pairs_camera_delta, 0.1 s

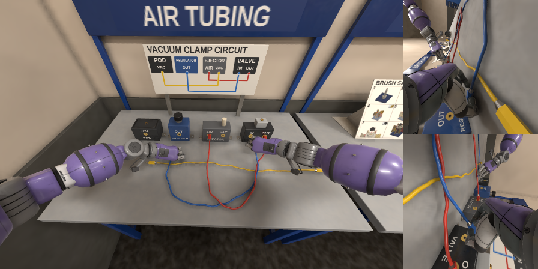R 246 35 635, 2 -23 97, -100 -2 2, 3, tips 16 34 107, 18 57 109, 7 45 62, -10 43 55. L -126 92 671, 17 1 99, -97 -17 17, 15, tips 17 -25 106, 17 -68 107, 6 -44 74, -10 -40 66. Base. Head 2 45. Camera 542, 0 -70 -71

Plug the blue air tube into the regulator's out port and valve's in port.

R: position x=+0 y=+0 z=+0 grip=-3 thumb thumb_x=+2 thumb_y=+10 thumb_z=-5 index index_x=+2 index_y=-10 index_z=-6 middle middle_x=+0 middle_y=+0 middle_z=+0 ring ring_x=+0 ring_y=+0 ring_z=+0 | L: position x=+0 y=+0 z=+1 grip=-6 thumb thumb_x=+1 thumb_y=-4 thumb_z=+1 index index_x=+0 index_y=+5 index_z=+0 middle middle_x=+0 middle_y=+0 middle_z=+0 ring ring_x=+0 ring_y=+0 ring_z=+0 | base forward=+0 left=+0 turn_left=+0.0
